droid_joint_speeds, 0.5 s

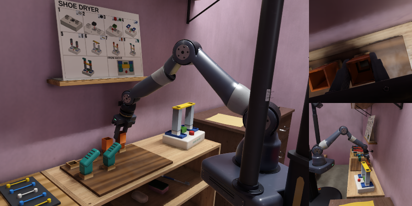R joints -36 59 64 -7 37 17, 584 364 810, 31 14 -94, 40 -92 0, 36. Torso joints 465. Base. Camera -557 690 1227, 89 -40 -20, -40 -92 5

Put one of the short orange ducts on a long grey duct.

[0.02, -0.11, 0.09, 0.01, -0.02, -0.02, 1.00, 0.000, 0.000, 0.000, 0.000]
